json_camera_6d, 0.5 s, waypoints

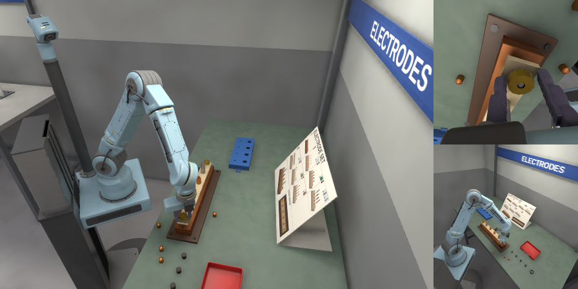R -105 255 1017, 2 83 56, -95 19 -25, 37. Base. Camera 1734, -1 -83 -56
{"arm": {"position": [-0.105, 0.255, 1.017], "rotation": [0.317, 0.529, -0.787, -0.948, 0.191, -0.254], "gripper": 0.037}, "base": [0.000, 0.000, 0.000]}

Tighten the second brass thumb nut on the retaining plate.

{"arm": {"position": [-0.120, 0.249, 1.027], "rotation": [0.998, 0.022, -0.060, -0.062, 0.565, -0.823], "gripper": 0.037}, "base": [0.000, 0.000, 0.000]}
